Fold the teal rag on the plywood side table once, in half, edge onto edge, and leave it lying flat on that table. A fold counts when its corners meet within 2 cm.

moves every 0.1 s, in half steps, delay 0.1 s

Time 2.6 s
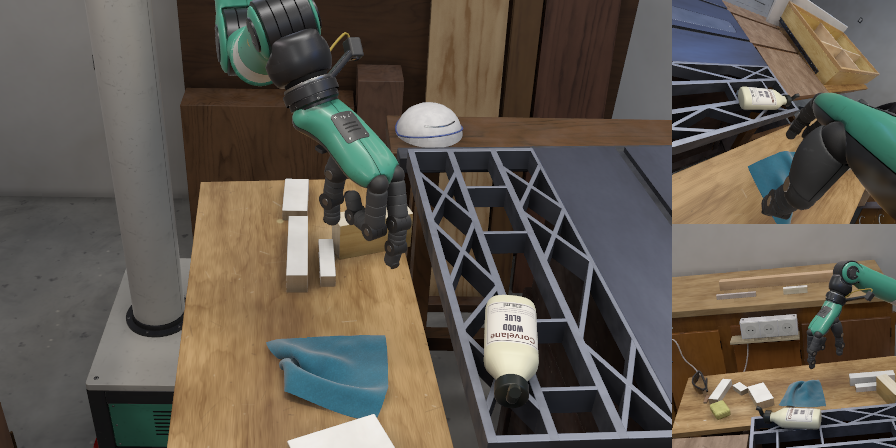C534 R511641454501600500560499420063t522501653i522613654m509554593

R482514499500534502500t500505500i500495500
R482514499500534500500t500505500i500496500
R480512499498534500500t500505500i500495500
R480514501500534502500t500504500i500496500
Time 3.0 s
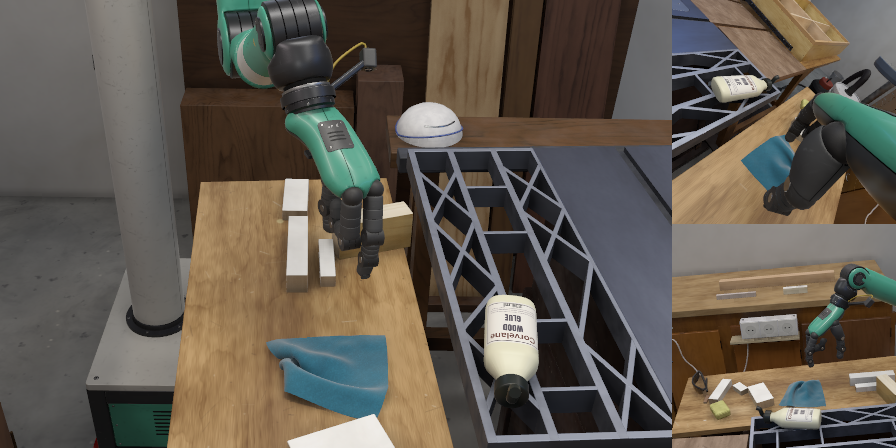C534 R507644454501600500537500407053t522507653i522607654m509554593

R480514499500534502500t500504500i500496500
R480512497500534502500t500504500i500496500
R478514499500534502500t500504500i500495500
R480514499498534500500t500504500
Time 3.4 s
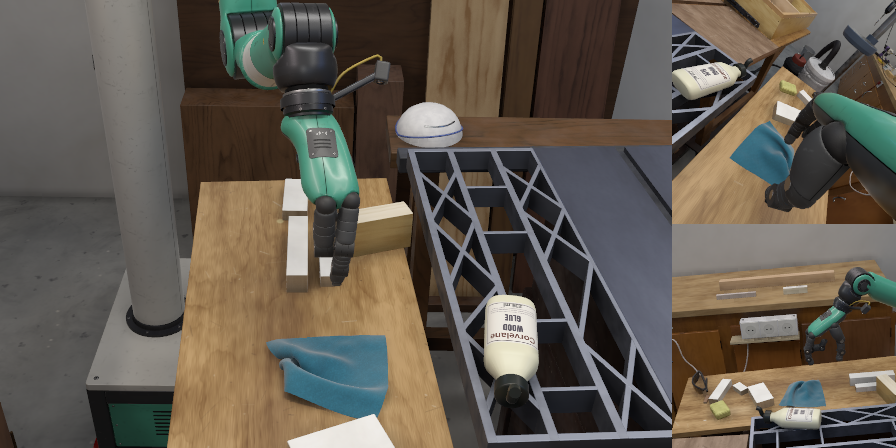C534 R502647453500600500511500401046t522511653i522601654m509554593

R480514499498534500500t500505500i500495500
R480514499500534502500i500497500
R486510499500524502500t500504500
R494504500500510502500t500503500i500497500
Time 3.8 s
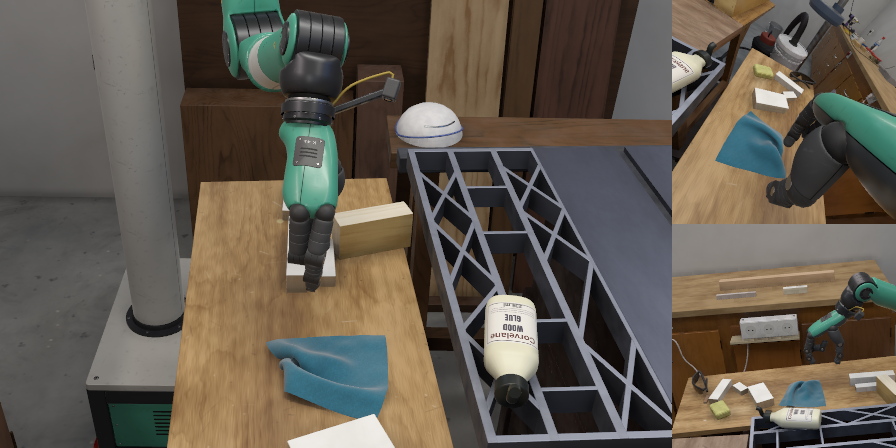C534 R498650453500600500485500401039t522516653i522596654m509554593

Rt500510499i501489499m500500497
R502500500500500500500t500502500i499500500m500501500
Ri500503500m500500501
Rt499499500i499504500
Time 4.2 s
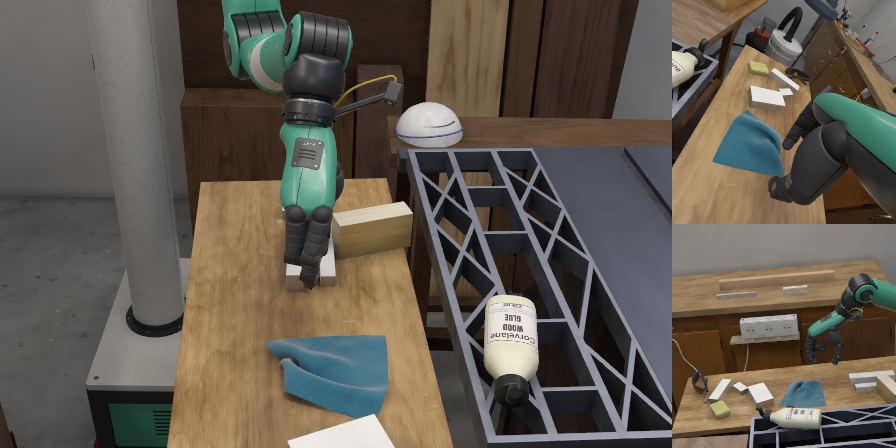C534 R497650453500600500483500402031t522522653i522592654m509555592

R502502498500508500500t500499500i500502500
R504510496498522498500
R504514496496532498500t500499500
R504514496496534498500
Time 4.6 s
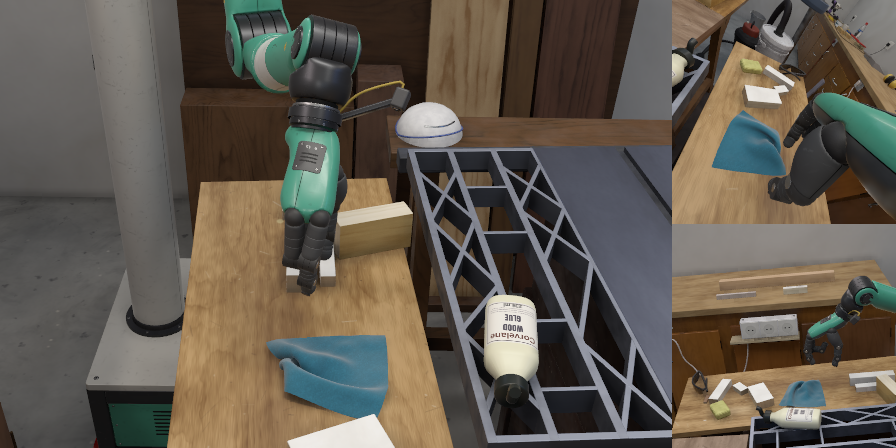C534 R498652453501600499472499404034t522521653i522595654m509554593

R504512496498532498500
R506514496498532498500
R506514494496534498500
R506514496498534498500t500501500
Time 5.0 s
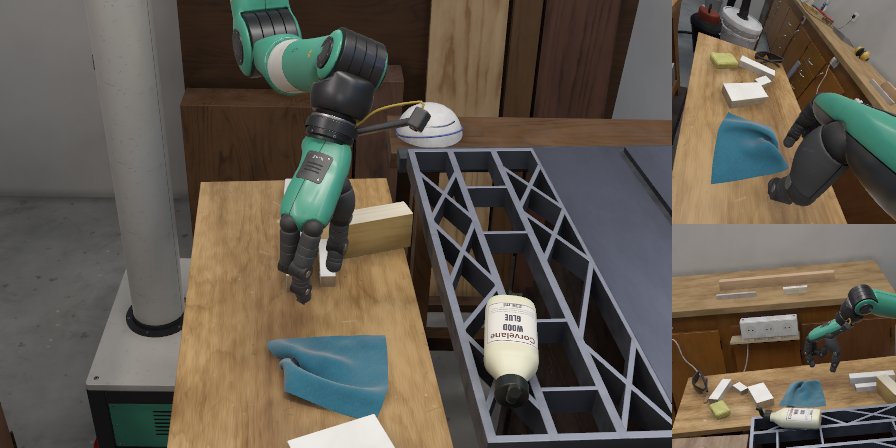C534 R499655451502600496448498415034t522521653i522596654m509554593

R506514496498532498500t500503500i500498500m500500499
R506512494498532498500t500507500i500494500m500500497
R508512494498532498500t500502500i500498500m500500499
R506514496496532498500t500499500i500501500m500500501
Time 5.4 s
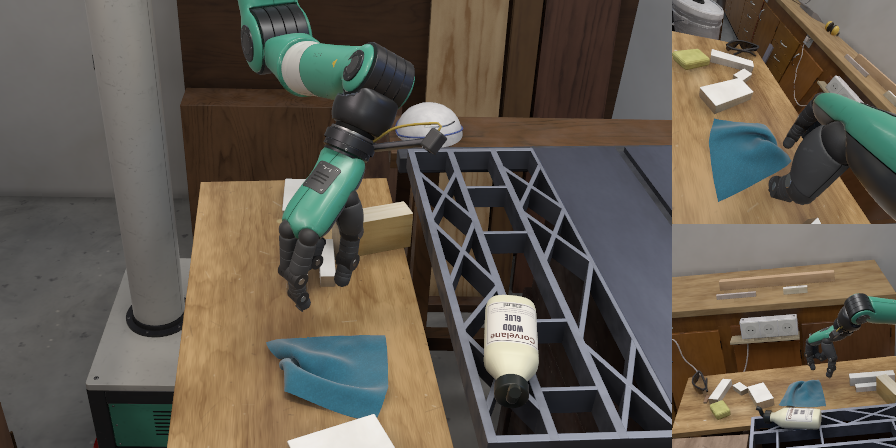C534 R500658450503600494428498431028t522525653i522592654m509554591

R506514496496532498500i500502500
R506514496498534498500
R506512494498534498500
R506512496498532498500
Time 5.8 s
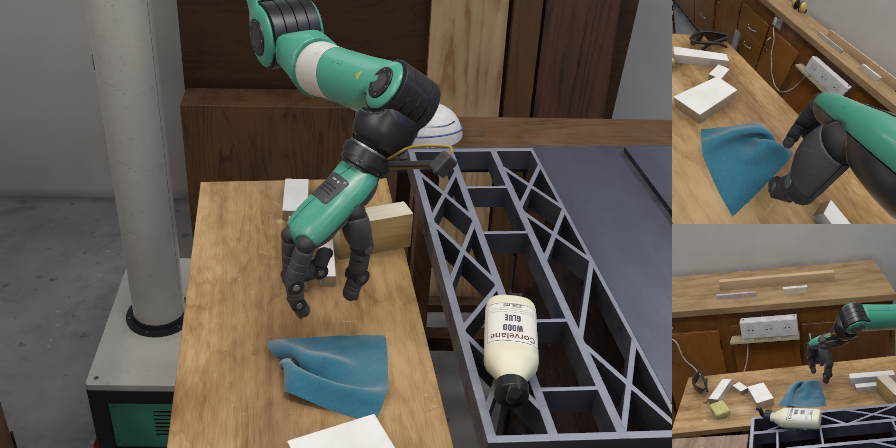C534 R502661449503600490412498452031t522523653i522594654m509554593

R506514496498532498500
R506514494498532498500
R506514494498532498500i500499500
R506516496498532496500
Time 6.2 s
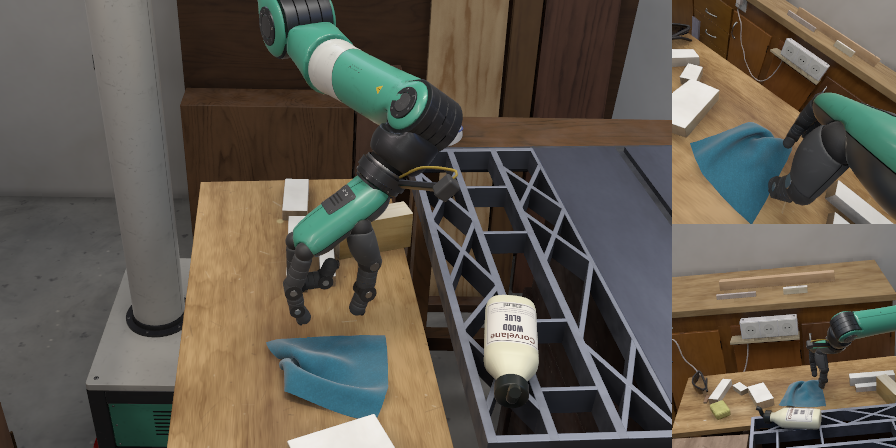C534 R503665447502599488403499475031t522523653i522594654m509554593

R504522498498526498500
R502528498498516498500
R502534500500508498500
R502538500
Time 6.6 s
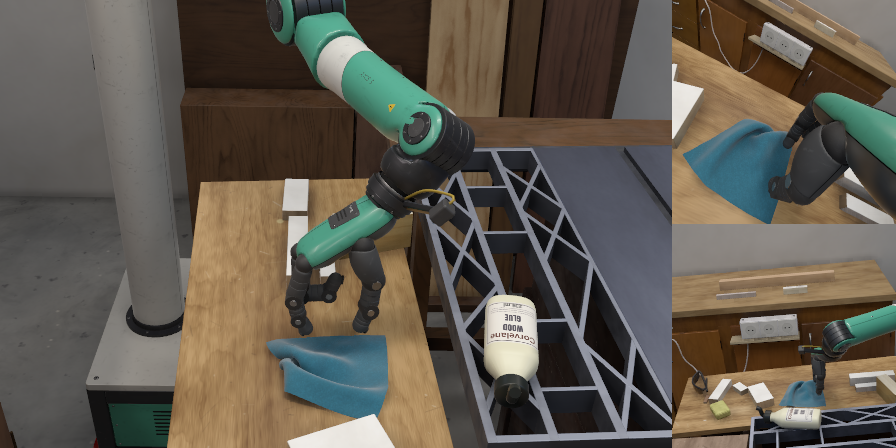C534 R503670447501599486400500492031t522523653i522593654m509554593

R502530500
hold
hold
R500502502500500500500
